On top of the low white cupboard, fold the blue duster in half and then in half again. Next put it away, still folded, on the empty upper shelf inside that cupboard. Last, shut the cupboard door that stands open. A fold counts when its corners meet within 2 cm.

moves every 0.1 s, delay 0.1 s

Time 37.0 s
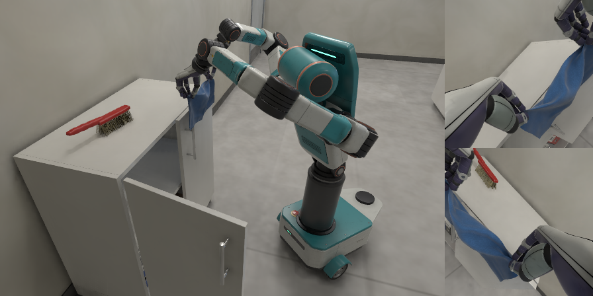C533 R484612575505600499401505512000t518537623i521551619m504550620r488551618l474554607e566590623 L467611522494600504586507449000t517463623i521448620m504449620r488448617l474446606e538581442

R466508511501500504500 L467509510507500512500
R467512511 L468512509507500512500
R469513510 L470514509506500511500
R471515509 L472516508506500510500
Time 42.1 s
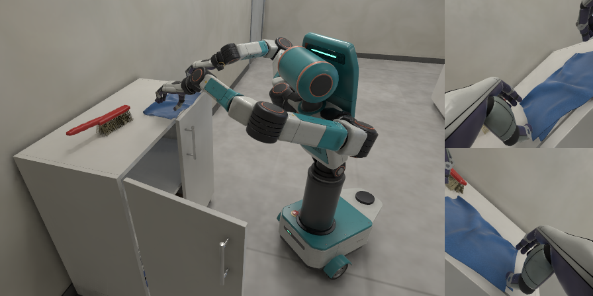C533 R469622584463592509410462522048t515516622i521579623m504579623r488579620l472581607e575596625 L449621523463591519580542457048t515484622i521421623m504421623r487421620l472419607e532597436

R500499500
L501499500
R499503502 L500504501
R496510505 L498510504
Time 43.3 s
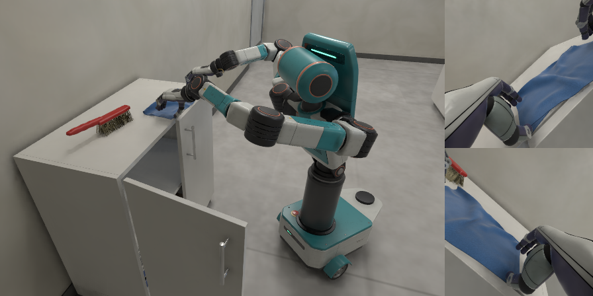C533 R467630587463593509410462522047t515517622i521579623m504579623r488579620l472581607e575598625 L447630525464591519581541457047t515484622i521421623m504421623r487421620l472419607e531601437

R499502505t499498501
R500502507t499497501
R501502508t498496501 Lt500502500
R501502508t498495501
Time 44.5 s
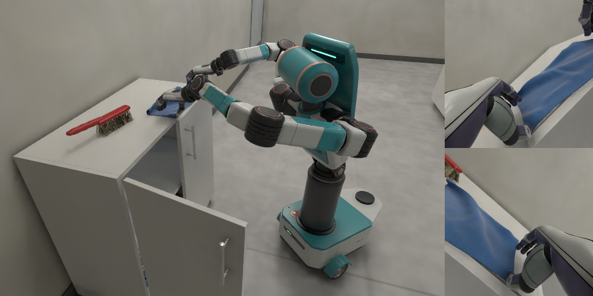C533 R468630592463593509410462522047t515517621i521579623m504579623r488579620l472581607e579598625 L447630525464591519581540457046t515483622i521421623m504421623r487421620l472419607e531601437

R501495500t497485501i500506500m500507500r500507500l500506498 L501496500t500506501i500499501
R503486500t498483500i500506500l500506498 L504490499i500499500
R500482493500500498500t499487500 L507484495500501500500t500504500
R494482483499500494500t502501500 L508481491499502498500t500499499
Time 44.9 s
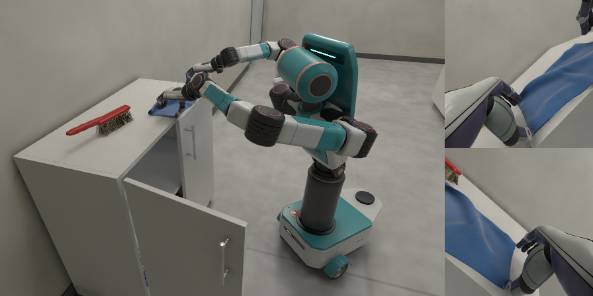C533 R468626592464593509410463522068t513502622i521585623m504585623r488586620l472587605e580597625 L449627524464591519581540457053t515488623i521420624m504420623r487420620l472418606e531600436

R487488474498499491500t502507500e461491500 L506485486498504496500t500497500
R484494469498499490500t502508500 L506488482497507495500t500497500
R482497467498499490500 L506490479496508495500t500498500
R482498466498499489500 L506490477496508494500
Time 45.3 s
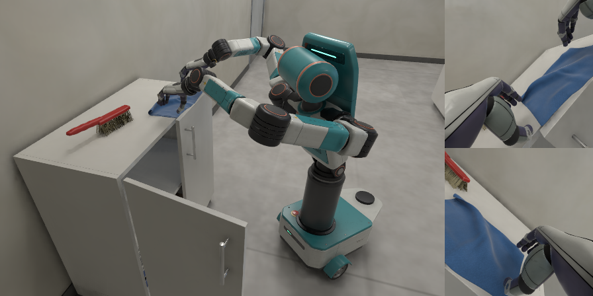C533 R463622580477597506405476522063t515508622i521586623m504586623r488586620l472587605e564593624 L452621517471594518579534449050t515486622i521420623m504420623r487420620l472418606e534597432

R482498466498499489500 L507490478496508494500e504499490
R482498467497499489500 L507489479496508494500e504496493
R484499471497499490500e454507486 L506490482497507495500
R487499476498499492500e468498485 L504493484498505496500
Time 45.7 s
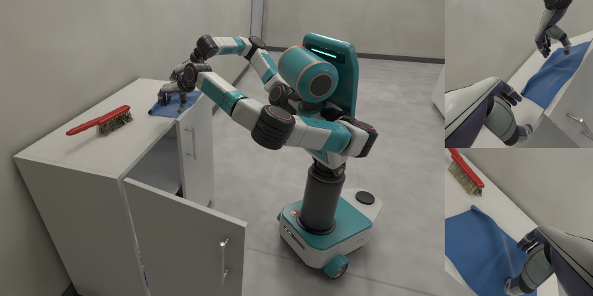C533 R455622565494600502403494521062t515508622i521586623m504586623r488586620l472587605e540593620 L455617508481597515575524438050t515485622i521420623m504420623r487420620l472418606e535597427

R492499484499499496500e485491489 L502496490
R497498493 L502498496499501499500
R500499499
R500500500499500500500 L500500501
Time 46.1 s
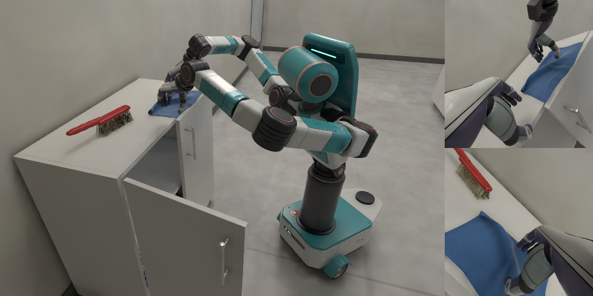C533 R452622560500600501402500521062t515508622i521586623m504586623r488586620l472587605e531591615 L456616504485598514573521435050t515485622i521420623m504420623r487420620l472418606e536597426

R501499500
hold
L500500502
R501500501500498500500t500502500i500497500m500498500r500498500l500498501 L500500501
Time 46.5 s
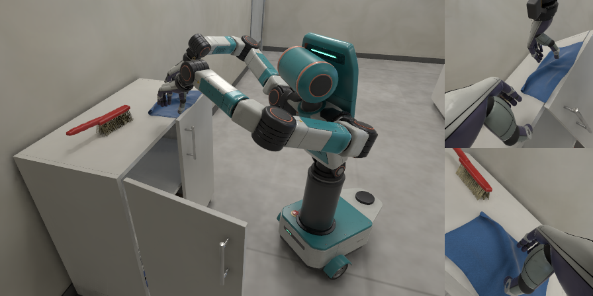C533 R452621559500600500402500521062t515508622i521586623m504586623r488586620l472587605e531591615 L456616504485598514573521435050t515485622i521420623m504420623r487420620l472418606e536597426

R500500501500491500500i500498500m500499500r500497500l500497501
R499501501500484500500t501511499i500493500m500496499
R499501501500479500500t500501500i500499500m500498500r500499500
R499502501500476500500t500503500i500498500
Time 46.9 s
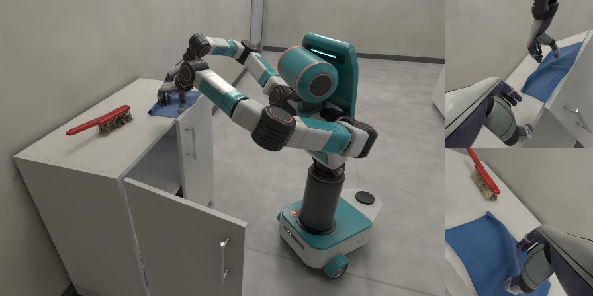C533 R452622560500600500400500503053t515514622i521581623m504583623r488584620l472585606e531597617 L455616504485598514573521435050t515485622i521420623m504420623r487420620l472418606e536597426

R499502501500474500500t500497500i500502500
R498502501500474500500
R499501500500474500500t500498500
R500501500500474501500
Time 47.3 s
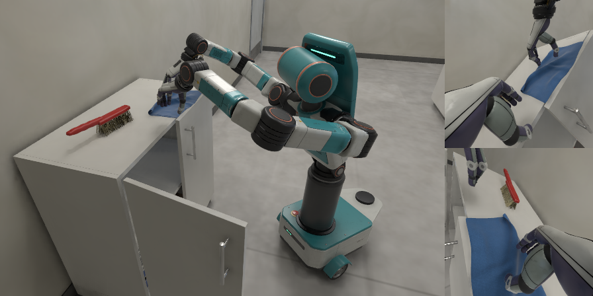C533 R451623560500600500407500465055t515513622i521582623m504583623r488584620l472584606e527611620 L455616504485598514573521435050t515485622i521420623m504420623r487420620l472418606e536597426

R499502501500474501500
R498502502500474500500
R498503502500474500500
R499503502500474500500e478526488
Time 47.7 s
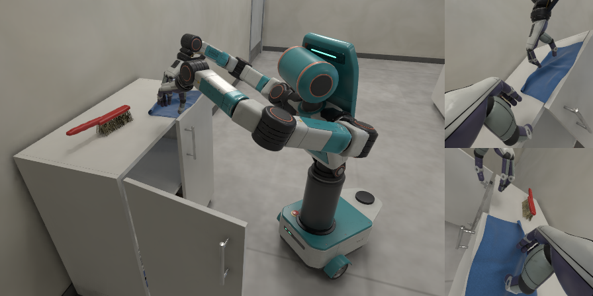C533 R450624560499600499428499431056t515512622i521583623m504583623r488584620l472584606e525617619 L455616504485598514573521435050t515485622i521420623m504420623r487420620l472418606e536597426

R499503501501474500500e475528484 L501499500
R499505500501475500500
R499507500501478500500
R500509500500483500500
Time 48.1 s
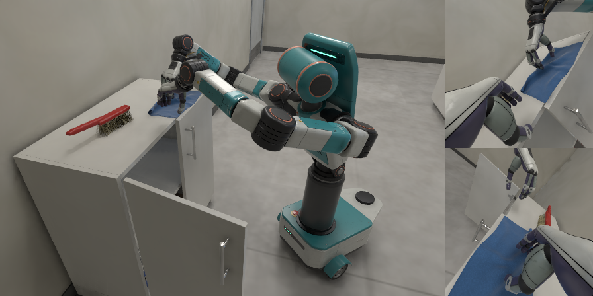C533 R450626561499600499460499409056t515512622i521583623m504583623r488584620l472584606e515627613 L455616504485598514573521435050t515485622i521420623m504420623r487420620l472418606e536597426

R500513500500491500500
R500514501
R501512500
R501508500
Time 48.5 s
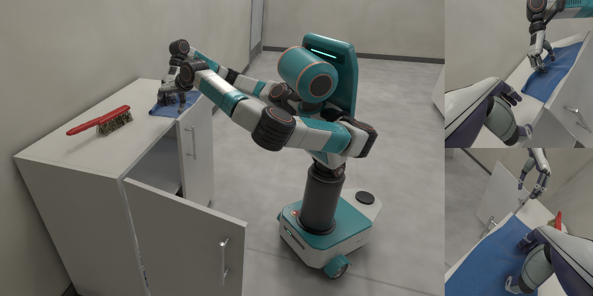C533 R449632561499600500471499404056t515512622i521583623m504583623r488584620l472584606e514629612 L455616504485598514573521435050t515485622i521420623m504420623r487420620l472418606e536597426

hold
R500502500
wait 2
Rt501509500i500490500m500490500r500491500l500490502
Rt503525500i502493501m499493502r498492501l498487502
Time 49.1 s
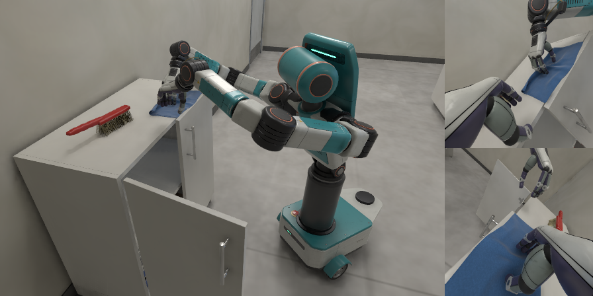C533 R450633561499600500471500404055t515512622i521583623m504583623r488584620l472584606e516628613 L456616504485598514573521435050t515485622i521420623m504420623r487420620l472418606e536597426

Rt503524500i502491501m499493502r497492501l499486502
R499503499t503522499i501490500m499492501r499492501l499488501
Rt502510499i499485498m500490499r500491500l500490500
Rt501504500i499485497m500489498r501490499l502488499
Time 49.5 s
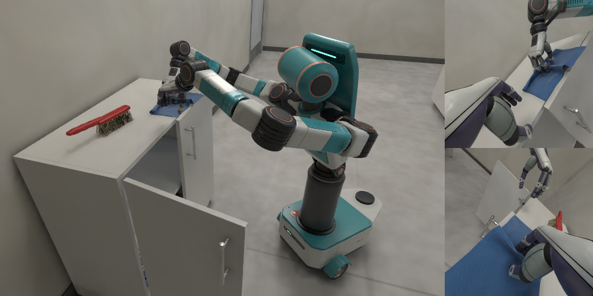C533 R450633561499600499471499404022t517535622i523572624m503574625r485573621l471569608e516628613 L456616504485598514573521435050t515485622i521420623m504420623r487420620l472418606e536597426

Ri499485497m501489498r501489499l504489499
Ri499488497m501490498r501490498
Ri499490497m501490498r502490498
Ri499493498m500490497r501492498
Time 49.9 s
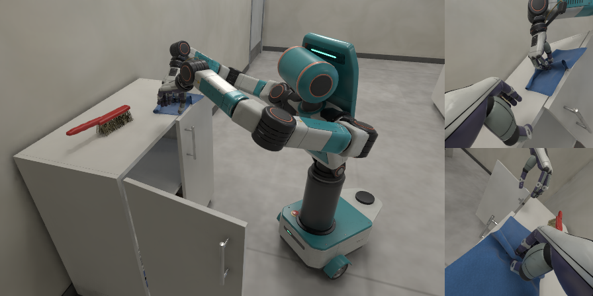C533 R450633561499600499471499404004t518540622i521556621m504560622r487560620l474555607e516628613 L456616504485598514573521435050t515485622i521420623m504420623r487420620l472418606e536597426

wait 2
Rt500501500i500497499
hold
R500502501
R500497501
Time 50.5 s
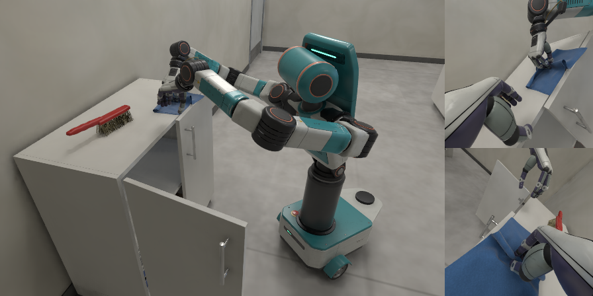C533 R450633561499600499471499404000t518538622i521555621m504552621r488552618l474554607e516628613 L456616504485598514573521435050t515485622i521420623m504420623r487420620l472418606e536597426

R500491501498500500500
R501484500496501501500
R502478500494501502500
R503472501491501503500
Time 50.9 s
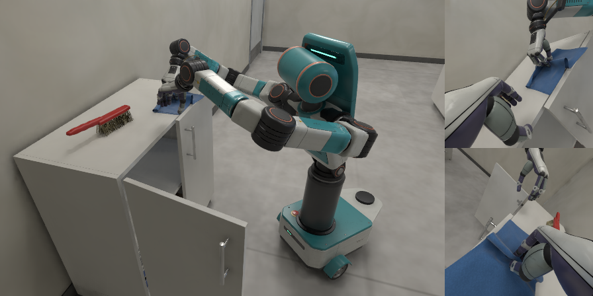C533 R450629561499600497470496405000t518537623i521554621m504551620r488552618l474554607e514629612 L455616504485598514573521435050t515485622i521420623m504420623r487420620l472418606e536597426

R504468501488502503500
R506465501487502504500
R506465500488502504500
R507468498489506504500e502503501
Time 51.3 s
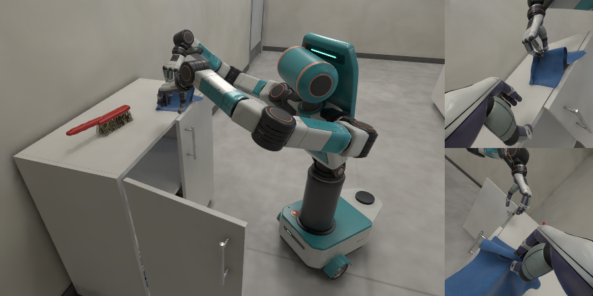C533 R451615561493598480469479407000t518537623i521554621m504551620r488552618l474554607e516627614 L456616504485598514573521435050t515485622i521420623m504420623r487420620l472418606e536597426

R509472495491511504500e502509501
R511479493494515502500e501512500
R512485491497517501500
R511489490499518501500
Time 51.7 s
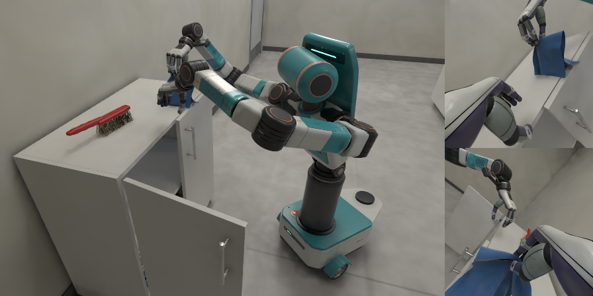C533 R455603558484594469457466417000t518537623i521553621m504550620r488552618l474554607e516630614 L456616504485598514573521435050t515485622i521420623m504420623r487420620l472418606e536597426

R512491490499518501500 L501499500
R512493490499517500500
R511494490500517500500
R512494489500518500500
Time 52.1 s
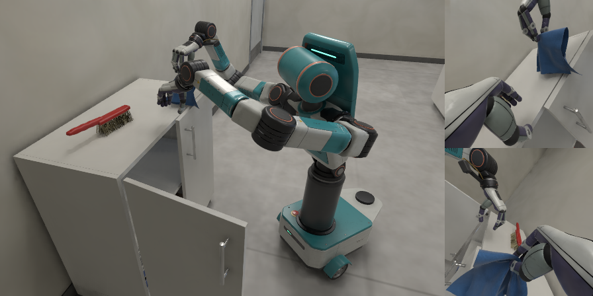C533 R459600554475593474436464432000t518537623i521553621m504550620r488552618l474554607e517632614 L456616504485598514573521435050t515485622i521420623m504420623r487420620l472418606e536597426

R512495489500518500500
R512496490500518500500
R512497490500518500500
R512498489500518500500
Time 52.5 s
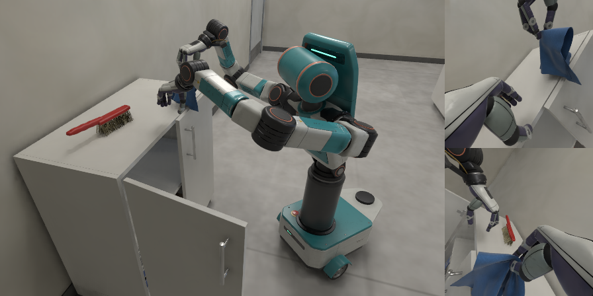C533 R464597550469593482420464452000t517537623i521553621m504550620r488552618l474554607e520626616 L456616504485598514573521435050t515485622i521420623m504420623r487420620l472418606e536597426

R513499489500518500500
R513500489500518500500
R513501489499518500500
R513501489499518500500
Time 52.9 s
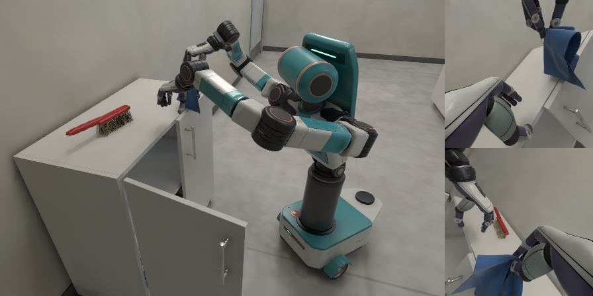C533 R469597545465593492410464477000t517537623i521553621m504550620r488552618l474554607e528610620 L456616504485598514573521435050t515485622i521420623m504420623r487420620l472418606e536597426

R513502489500518500500
R512504489500518500500
R512507490499518500500
R510513492499517500500
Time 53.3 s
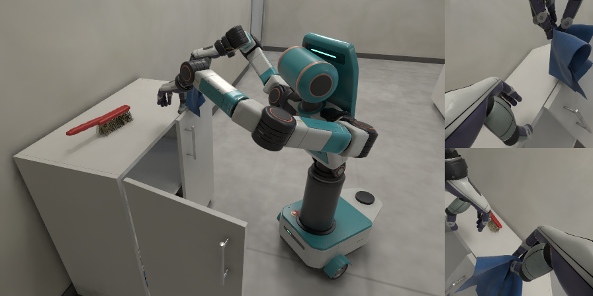C533 R474599540464593501407464503000t517537623i521553621m504550620r488552618l474554607e537587616 L456616504485598514573521435050t515485622i521420623m504420623r487420620l472418606e536597426

R508518494500515500500
R505522496500512499500
R503522498500509499500
R502513500500505500500
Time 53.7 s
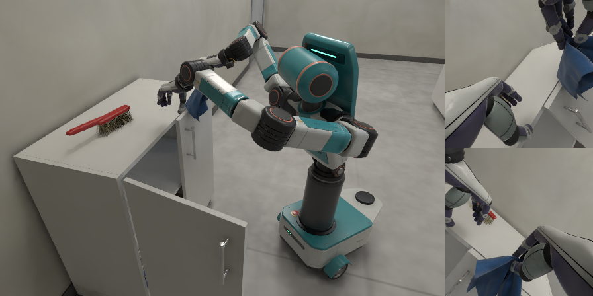C533 R478607538465593509410464524000t517537623i521553621m504550620r488552618l474554607e539573608 L456616504485598514573521435050t515485622i521420623m504420623r487420620l472418606e536597426

hold
hold
R501499500
hold
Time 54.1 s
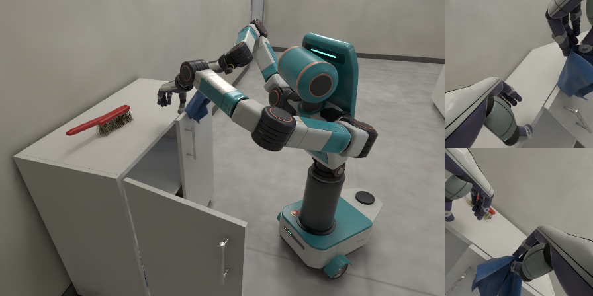C533 R478610538465593511411464528000t517537623i521553621m504550620r488552618l474554607e539572606 L456616505485598514573521435050t515485622i521420623m504420623r487420620l472418606e536597426

hold
R500500499500500500500
hold
R500499500
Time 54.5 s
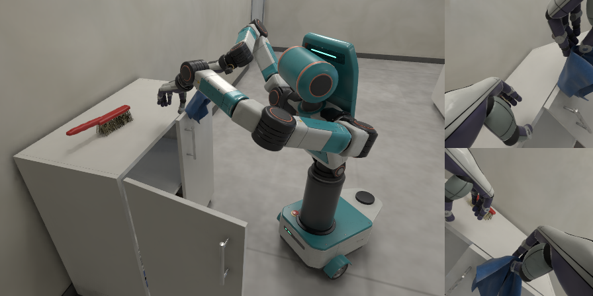C533 R478610538466593511411464528000t517537623i521553621m504550620r488552618l474554607e539571606 L456616504485598514573521435050t515485622i521420623m504420623r487420620l472418606e536597426

hold
R501499501 L501499502
hold
hold
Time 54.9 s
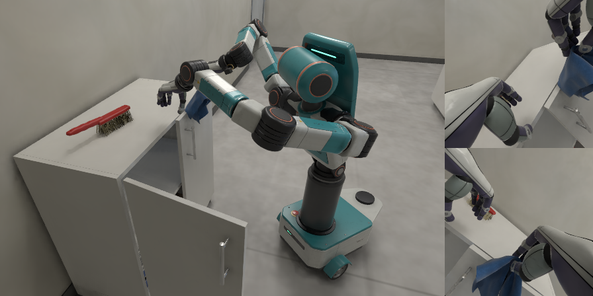C533 R478610538466593511411464528000t517537623i521553621m504550620r488552618l474554607e539571606 L456616504485598514573521435050t515485622i521420623m504420623r487420620l472418606e536597426

hold
R498508501498500495500
R495515502497500490500 L500500500
R488516504497500489500
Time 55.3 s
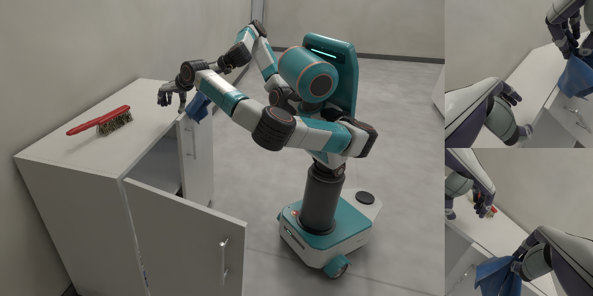C533 R478613538471595509409469529000t517537623i521553621m504550620r488552618l474554607e538572606 L456616505485598514573521435050t515485622i521420623m504420623r487420620l472418606e536597426

R483513505497500490500
R479510507497501491500 L501499500
R476508508497501491500
R476506508497500492500
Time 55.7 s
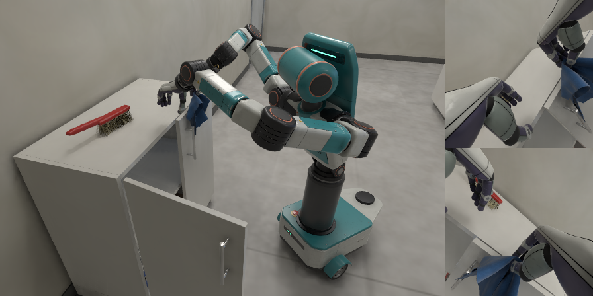C533 R470618540486599505406485531000t517537623i521553621m504550620r488552618l474554607e533577608 L456616504485598514573521435050t515485622i521420623m504420623r487420620l472418606e536597426

R476507508498500493500
R476507508498500494500
R477507507498500494500
R477508507498500495500
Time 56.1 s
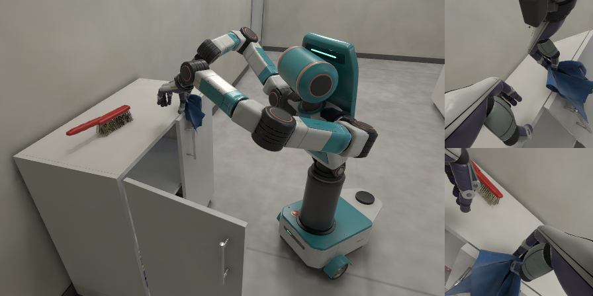C533 R460622544497600501405497531000t517537623i521553621m504550620r488552618l474554607e528580607 L456616504485598514573521435050t515485622i521420623m504420623r487420620l472418606e536597426

R477508507498500495500
R477508508498500495500
R478507508498500495500
R478506507498500496500
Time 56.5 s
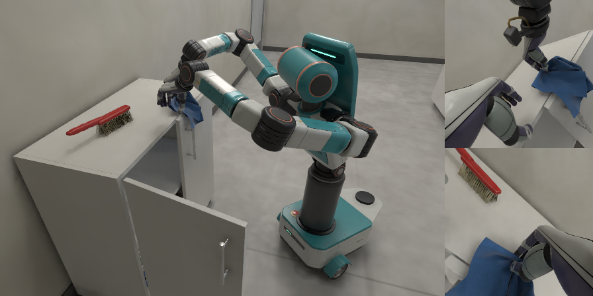C533 R449626547506600498405507531000t517537623i521553621m504550620r488552618l474554607e524582605 L456616504485598514573521435050t515485622i521420623m504420623r487420620l472418606e536597426

R478507506499500496500
R479507507499500496500
R480506507499500496500
R480505507499500497500
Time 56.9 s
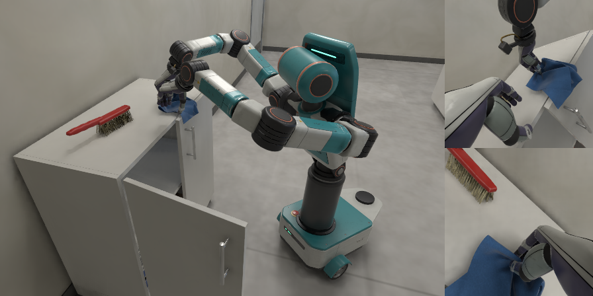C533 R440629550513599496406514530000t517537623i521553621m504550620r488552618l474554607e519582602 L456616504485598514573521435050t515485622i521420623m504420623r487420620l472418606e536597426

R481504506499500498500
R483502505
R486502504 L501499499
R492501503
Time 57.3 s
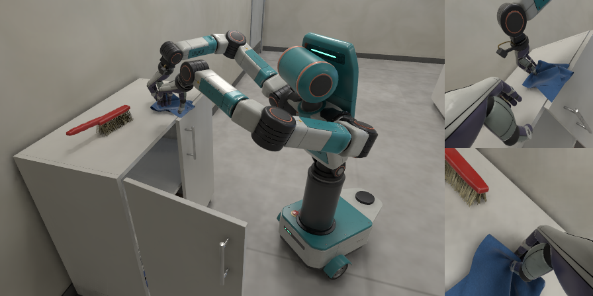C533 R432631553517598495406517530000t517537623i521553621m504550620r488552618l474554607e515582598 L456616505485598514573521435050t515485622i521420623m504420623r487420620l472418606e536597426

R497500501500500500500
hold
hold
R501499500
R502498500 L500499502t500499500m500502500r500502500l500502500
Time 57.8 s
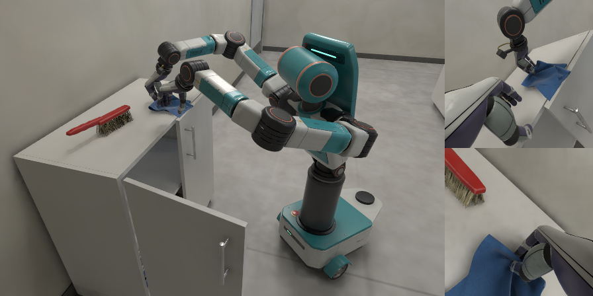C533 R430631553517598495406517530000t517537623i521553621m504550620r488552618l474554607e513582597 L456616504485598514573521435050t515485622i521420623m504420623r487420620l472418606e536597426

R505492499500498500500 L496497508502500502500t500500499i500499500m500501500
R509485498499496501500 L492495516504500505500t500492499i500503500m500503499
R513484496498496502500 L490494520505501506500t499500500i500499500m500501500e497496511
R515486496496495503500 L489493521505501505500t500502500e498491514
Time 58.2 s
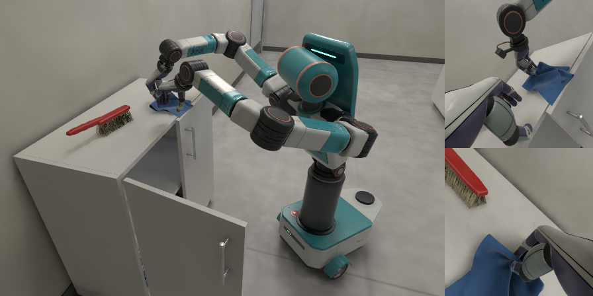C533 R432628552516599495405517527000t517537623i521553621m504550620r488552618l474554607e515582598 L454615508482597517572525435047t515483622i521420623m504422623r487422620l472420606e535598428

R517488496493495504500 L489493522505500506500t501493499i500504500m500503500e498493514
R518490496492496505500 L489495522505500506500t502482496i500510499m500506499e497495514
R517491496493496505500 L491494520504501505500t502478494i500512499m500506498e497497514
R514495497494496503500 L492496516504501504500t499508501i500497500m500497500e496501512
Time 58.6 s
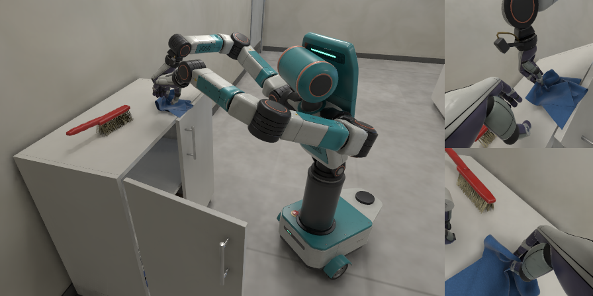C533 R439622550510599487403512519000t517537623i521553621m504550620r488552618l474554607e520587606 L448612518474593524569536437035t516475621i521425623m504425623r487422620l472420606e534594435

R508497498496498502500 L494497509503500503500t498513504i500496501m500497501r500503500l500501501
Lt498516503i500493500m500495501r500499500l500500501
Lt500507501r500499500
R500500500500500499500
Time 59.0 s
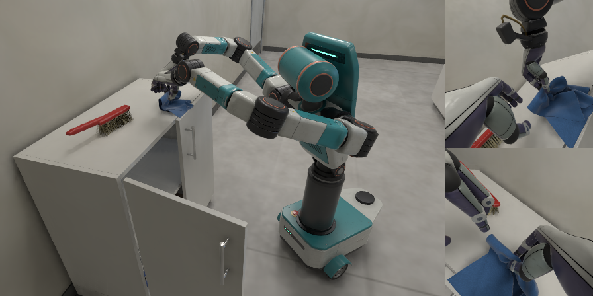C533 R443621549507598481402510515000t517537623i521553621m504550620r488552618l474554607e522592610 L446611523470591528567541438041t515480622i521424623m504424623r487423620l472420607e533595438

hold
hold
R500499500
L501499500
hold
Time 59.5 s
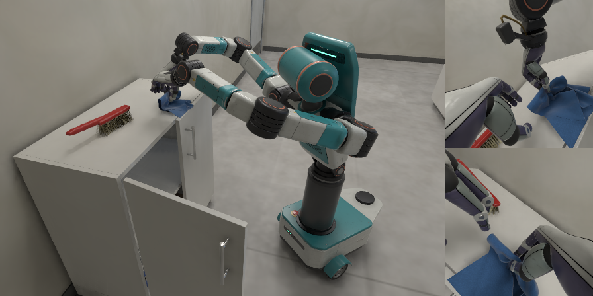C533 R443621549508598481402510515000t517537623i521553621m504550620r488552618l474554607e522591610 L446611523470591528567541438046t515483622i521422623m504422623r487421620l472420607e533595438

L497500506499497499500
L491501515498493498500
L488503522497491497500
L487506522497491497500
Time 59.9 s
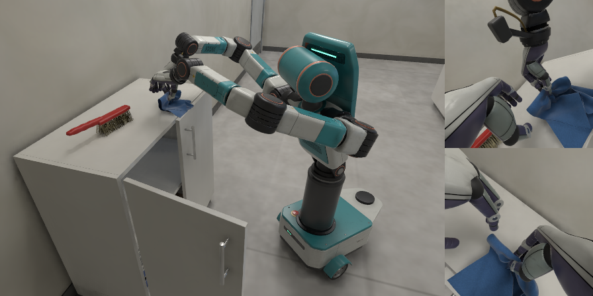C533 R443621549507598481402510515000t517537623i521553621m504550620r488552618l474554607e522591610 L443612527471593524572538442046t515483622i521422623m504422623r487421620l472420607e532593443

L489511517498493498500
L493515510499496499500
L496517505
L497517503
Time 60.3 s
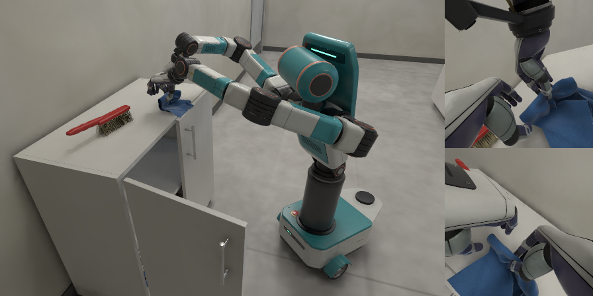C533 R443621549508598481402510515000t517537623i521553621m504550620r488552618l474554607e522591610 L439617533472594519578534447046t515483622i521422623m504422623r487421620l472420607e531594456

L499513502
L500505501
hold
hold
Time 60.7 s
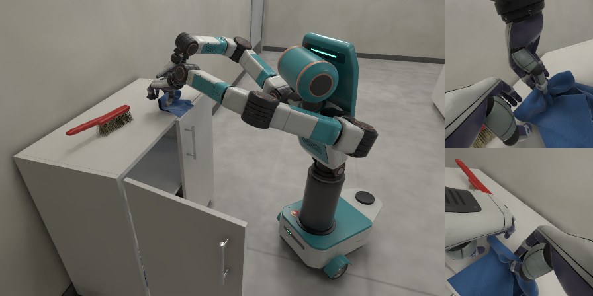C533 R443621549508598481402510515000t517537623i521553621m504550620r488552618l474554607e522591610 L438622533472594519578534447046t515483622i521422623m504422623r487421620l472420607e530597456

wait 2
L503499503
Re500501500 L505498507501500501500e502493502
L505498509
L505498507
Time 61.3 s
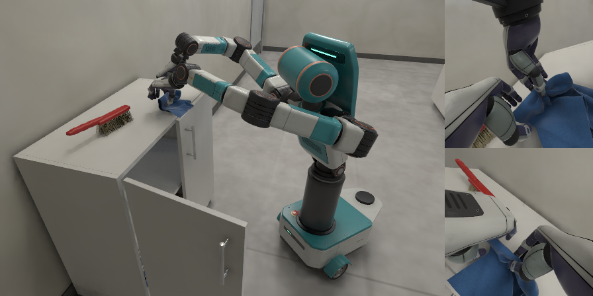C533 R443621549508598481402510515000t517537623i521553621m504550620r488552618l474554607e522591610 L439622535471594520578535448046t515483622i521422623m504422623r487421620l472420607e530595456

L504499504500500501500
hold
L500499500
hold
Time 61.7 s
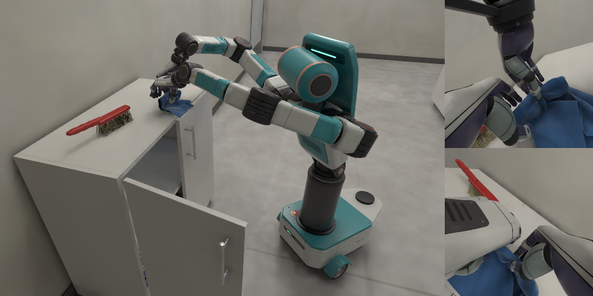C533 R443621549507598481402510515000t517537623i521553621m504550620r488552618l474554607e522592610 L441621537470593520577536448046t515483622i521422623m504422623r487421620l472420607e531594456

hold
Lt501491500i500507500m500507500r500507500l501506501
Lt502482501i501507501m499507502r498506502l499512501
Lt502482501i502507501m499507502r498508501l499514501
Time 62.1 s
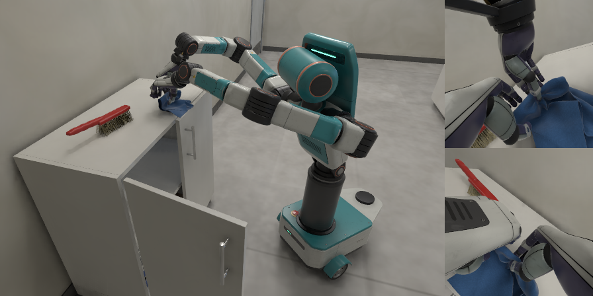C533 R443621549508598481402510515000t517537623i521553621m504550620r488552618l474554607e522592610 L440621537470593520577536448038t516478622i521426623m504426623r487425620l472424607e531594456

Lt501485500i501509500m500508500r499509500l500512500
Li500513498m501511498r501511499l500509500
Li499515497m501511497r501511498l501508499
Li499515496m500511497r502510498l503508499
